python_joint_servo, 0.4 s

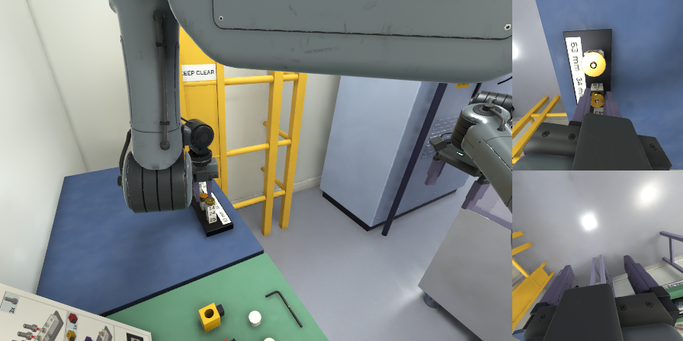R joints -20 8 5 125 32 -108 27, 300 -341 196, 0 0 -100, -87 -50 0, 94. L joints -19 -5 29 107 -69 -85 -111, 260 318 72, -1 0 -100, -48 88 0, 26. Torso joints 668. Base. Camera -324 13 538, 84 20 -50, 25 -97 3
right.servo_j([-0.343, 0.146, 0.089, 2.178, 0.560, -1.891, 0.475])
right.gripper.move(0.094)
left.servo_j([-0.328, -0.088, 0.500, 1.861, -1.197, -1.483, -1.945])
left.gripper.move(0.026)
torso.move(0.668)
base.move(0.000, 0.000, 0.000)

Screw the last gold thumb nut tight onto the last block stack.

right.servo_j([-0.342, 0.146, 0.089, 2.178, 0.560, -1.891, 0.475])
left.servo_j([-0.316, -0.070, 0.502, 1.857, -1.290, -1.475, -2.723])
left.gripper.move(0.000)
